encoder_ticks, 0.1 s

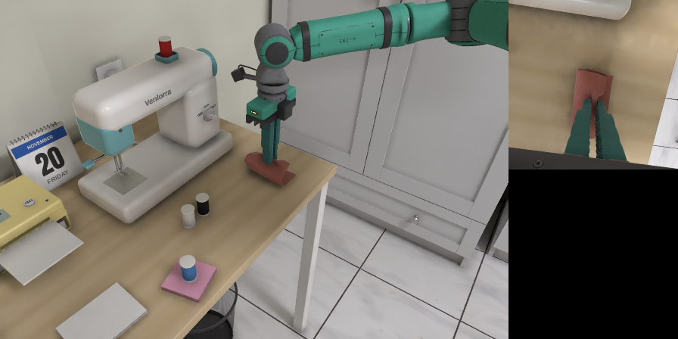R joints 23 77 -103 108 -106 82 -137, 519 247 50, 0 0 -100, 70 -71 0, 8. Camera -254 407 634, 77 -12 -62, -15 -99 1
2315,2928,879,3281,840,2982,485,8

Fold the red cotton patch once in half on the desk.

2327,2923,867,3278,832,2972,475,8
